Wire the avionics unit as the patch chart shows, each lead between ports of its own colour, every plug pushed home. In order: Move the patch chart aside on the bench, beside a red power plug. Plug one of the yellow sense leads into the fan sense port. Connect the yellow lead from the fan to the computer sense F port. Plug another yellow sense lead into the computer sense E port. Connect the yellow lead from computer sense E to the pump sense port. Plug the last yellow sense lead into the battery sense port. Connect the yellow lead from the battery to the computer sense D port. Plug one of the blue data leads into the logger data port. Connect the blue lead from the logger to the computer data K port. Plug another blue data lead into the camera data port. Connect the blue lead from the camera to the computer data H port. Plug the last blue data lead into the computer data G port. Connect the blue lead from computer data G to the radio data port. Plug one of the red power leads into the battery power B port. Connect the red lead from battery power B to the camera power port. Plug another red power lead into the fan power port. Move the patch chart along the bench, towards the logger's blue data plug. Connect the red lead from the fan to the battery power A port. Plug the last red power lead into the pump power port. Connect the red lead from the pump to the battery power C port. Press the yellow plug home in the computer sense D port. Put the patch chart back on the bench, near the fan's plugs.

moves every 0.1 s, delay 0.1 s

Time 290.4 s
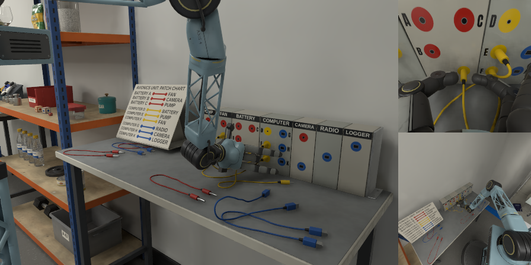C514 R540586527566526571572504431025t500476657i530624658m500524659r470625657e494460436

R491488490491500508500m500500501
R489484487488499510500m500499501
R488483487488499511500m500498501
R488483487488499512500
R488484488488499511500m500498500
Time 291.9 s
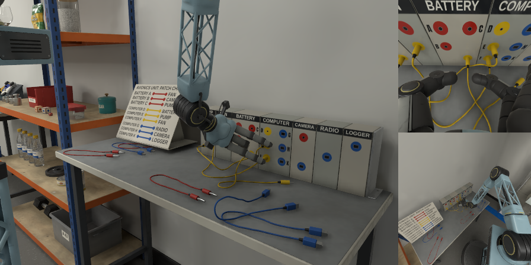C514 R526573517555558561572504431028t500473658i530624657m500525660r470625657e491424439

R452479489
R455479487
R469483479
R488490472500502499500
R516501471498507499500
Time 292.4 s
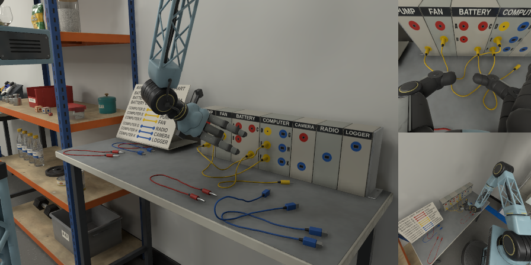C514 R506563509555558560572504431031t500472658i530624657m500526660r470625657e488414437

R536511476496511499500
R547517482494514498500
R549518484494515498500
R549517485493516498500
R549518485493516499500
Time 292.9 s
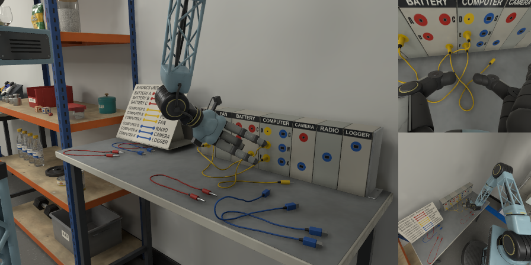C514 R525570497568560543556496417031t500472658i530624657m500526660r470625657e488416437

R549519486493516499500
R548519486493516499500
R543518488494515500500
R536517491495513500500
R525518493495511500500
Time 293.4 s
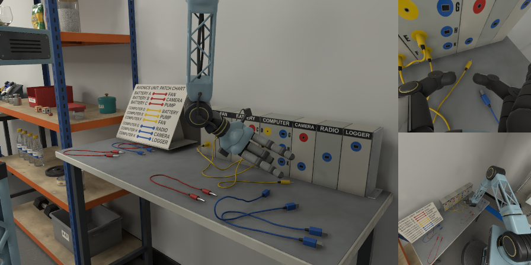C514 R549579490576563518533487406031t500472658i530624657m500526660r470625657e489423448

R515519496496509500500
R506513499
hold
hold
hold
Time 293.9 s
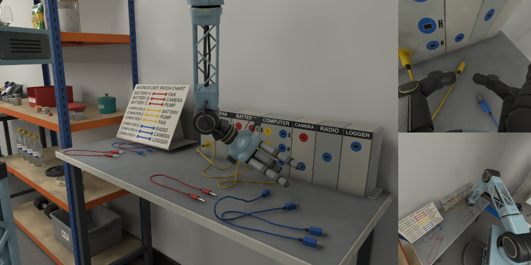C514 R555586488577563508524483404031t500472658i530624657m500526660r470625657e490430455

R513506504
R525512506
R524520506
R514524504
R505522502
